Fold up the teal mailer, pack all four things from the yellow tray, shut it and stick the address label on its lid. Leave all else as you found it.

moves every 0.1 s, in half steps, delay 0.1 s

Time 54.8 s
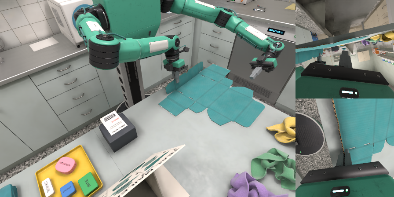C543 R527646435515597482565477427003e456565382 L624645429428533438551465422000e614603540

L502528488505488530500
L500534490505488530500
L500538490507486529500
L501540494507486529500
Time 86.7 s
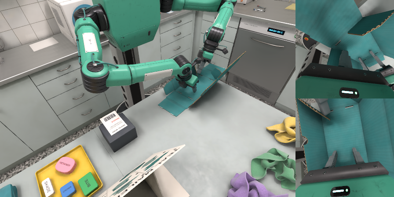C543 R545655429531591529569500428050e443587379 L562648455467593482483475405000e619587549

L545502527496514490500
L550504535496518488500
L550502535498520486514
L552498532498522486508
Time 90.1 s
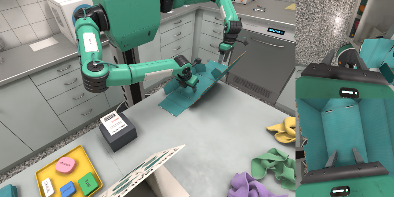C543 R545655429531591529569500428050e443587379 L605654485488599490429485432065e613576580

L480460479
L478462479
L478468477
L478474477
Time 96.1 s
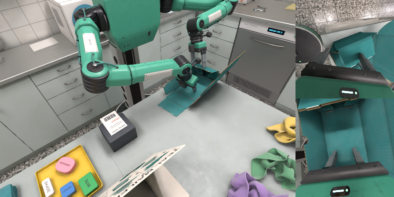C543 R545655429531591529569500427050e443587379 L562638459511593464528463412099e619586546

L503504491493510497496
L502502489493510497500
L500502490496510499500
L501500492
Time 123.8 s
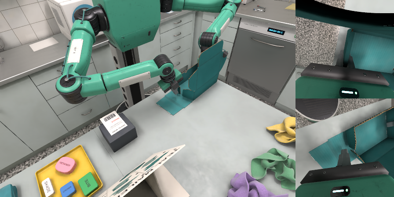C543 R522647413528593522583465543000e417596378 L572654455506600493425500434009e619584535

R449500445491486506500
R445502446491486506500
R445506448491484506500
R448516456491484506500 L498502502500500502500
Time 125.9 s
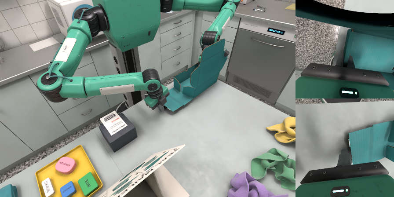C543 R503655394517597515574477564000e401593378 L572654455500599489425493435009e619584540

R509500509
R505500505
hold
R498498502
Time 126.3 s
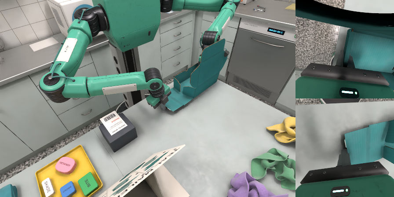C543 R505655395517597515574477564000e403594378 L572654455500599489425493435009e619584540

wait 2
R500498502 L498502502
R503498504 L498504500
L498504500504500497500
R501496504 L498504500507500493500
R503492504 L498504500507500493500
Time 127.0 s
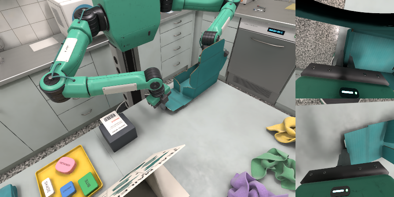C543 R505655396517597515574477564000e404594378 L572654455502599490424495435009e619584539

R503488504 L498504500507500495500
R503480508 L498506500505500495500
R506474509 L498506500506500497500
R510468511 L498506500504500497500
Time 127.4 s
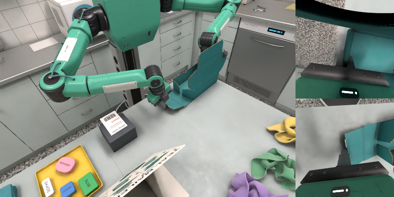C543 R506652397517597515574477564000e404593377 L572654455507600494424501435009e619584535

R512466514
R515466516
R517468518
R512480512
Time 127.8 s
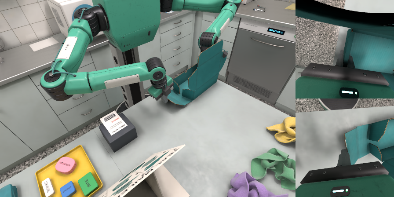C543 R509645399517597515574477563000e407590377 L572654455507600494424501435009e619584534

R505492505
hold
hold
R509492509
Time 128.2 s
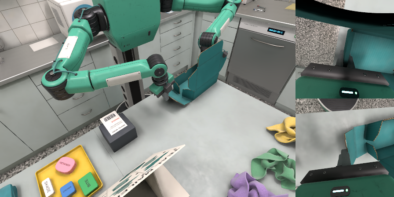C543 R510643400517597515574477563000e409589376 L572654455507600494424501435009e619584534

R519484515
R523482519
R522484521
R522486521
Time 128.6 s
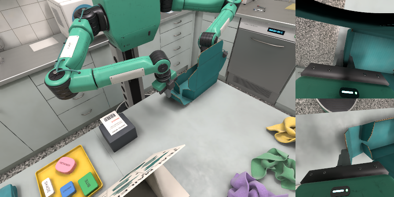C543 R514640403517597515574477564000e412589376 L572654455507600494424501435009e619584534

R520490521e526492498
R512500512503500495500
R503514506509500491500
R498522500512500486500
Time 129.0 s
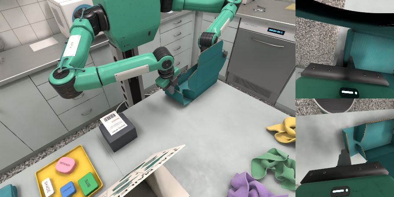C543 R517639406519597517573475563000e417588376 L572654455507600494424501435009e619584534

R501522504514500484500
R505508507510500488500
R510494511505500493514
R512486512502500498512
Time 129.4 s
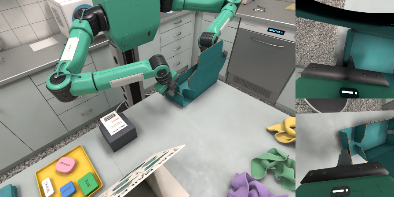C543 R518642407528593524570463561000e411593377 L572654455507600494424501435009e619584534

R512482510500500500523
R512480512
R510480513498500502500
R506486509
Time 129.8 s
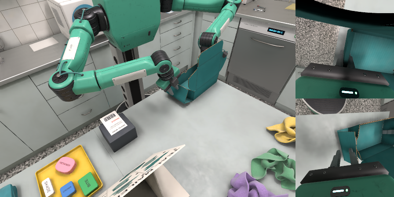C543 R521638409528593524571463561028e414592376 L572654455507600494424501435009e619584534

hold
hold
hold
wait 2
R488508490503500495500 L498508502
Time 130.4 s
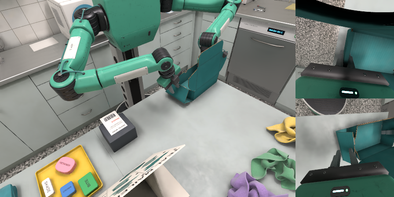C543 R521637410527593524571464561028e416591376 L572654455507600494424501435009e619584534

R476520479509500491500 L498510502504500497500
R469534472510500488500
R469544472510500486500
R479548483510500486500
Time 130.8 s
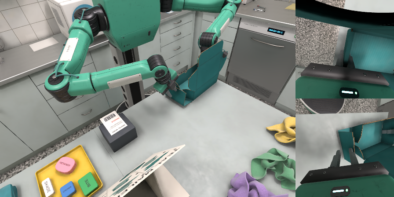C543 R517641406532590528568457559028e407594377 L572654455507600494424501435009e619584534

R491542493510500488500
R500526500
R505508505
R508496509498500502500
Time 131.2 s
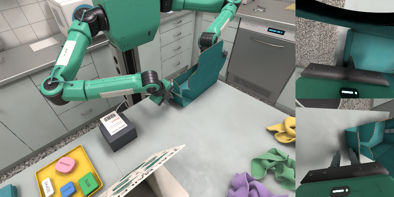C543 R514650403539585534565448556028e400600380 L572654455507600494424501435009e619584534

R508490509
R503492506498500502500
hold
hold
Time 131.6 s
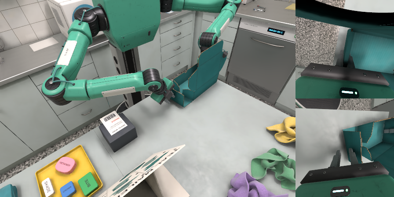C543 R516649405538586533565449556028e402600380 L572654455507600494424501435009e619584534

R500498502
R503496504498500502500
R503492506496500503500
R505492505496500503500
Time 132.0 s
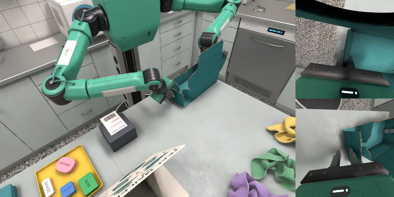C543 R516648405537587533566450556028e402599379 L572654455507600494424501435009e619584534

R503492506497500505500
R503490506497500505500
R505490507
R505490505496500503500
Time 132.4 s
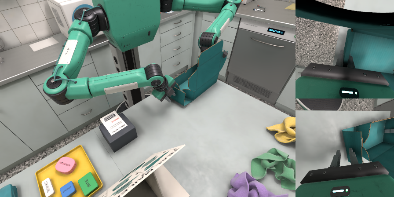C543 R517646406535589530567454558028e405598379 L572654455507600494424501435009e619584534

R503490506497500505500
R505492505
R505492507498498502500
R505492505496500503500
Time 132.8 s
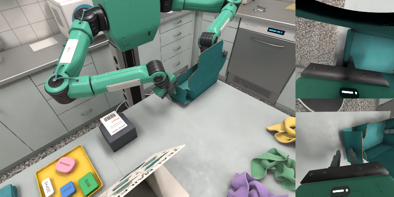C543 R518645407533590529568456558028e407597378 L572654455507600494424501435009e619584534

R505492505496500503500
R505492505498500502500
R505494503
hold
